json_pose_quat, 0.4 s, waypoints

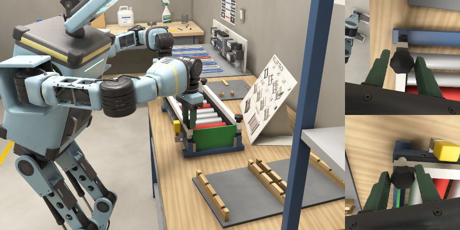R 531 -65 143, 0 0 -100, -67 74 0, 39. L 343 344 143, 0 0 -100, 97 25 0, 39. Base. Camera 735 -1192 682, -21 89 -41, 98 22 -2
{"right": {"position": [0.531, -0.065, 0.143], "rotation": [0.002, 0.360, -0.933, -0.001], "gripper": 0.039}, "left": {"position": [0.343, 0.344, 0.143], "rotation": [0.001, -0.613, -0.790, 0.000], "gripper": 0.039}, "base": [0.000, 0.000, 0.000]}

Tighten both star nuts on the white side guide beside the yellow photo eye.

{"right": {"rotation": [0.001, 0.378, -0.926, -0.001], "gripper": 0.021}, "left": {"position": [0.343, 0.344, 0.144], "rotation": [0.000, -0.597, -0.802, 0.000], "gripper": 0.021}}
